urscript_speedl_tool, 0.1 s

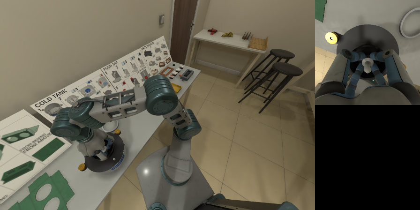R -270 542 165, 0 100 0, 81 0 59, 26, tips 0 -22 157, 23 0 157, 0 23 158, -22 0 157. Base. Camera 679, 0 77 64, 100 0 0

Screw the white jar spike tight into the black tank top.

speedl(in_tool([-0.001, 0.002, 0.005, 0.02, 0.01, 0.21]), a=5)
rq_move(237)
set_thumb([0.000, 0.000, 0.000])
set_index([0.000, 0.000, 0.000])
set_middle([0.000, 0.000, 0.000])
set_ring([0.000, 0.000, 0.000])
set_base([0.000, 0.000, 0.00])
